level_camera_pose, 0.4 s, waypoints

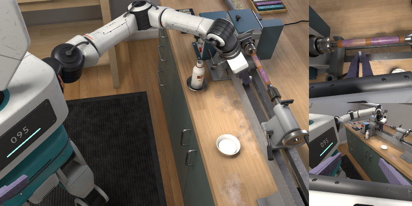R -215 606 232, 38 44 81, 87 10 -47, 128. L 313 774 718, 50 86 11, 22 0 -98, 9. Camera 925, 0 78 62, 100 0 0
R446651308538544581587510453128 L578694429550586511522500402009

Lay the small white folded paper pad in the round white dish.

L578692429549586511522500402009
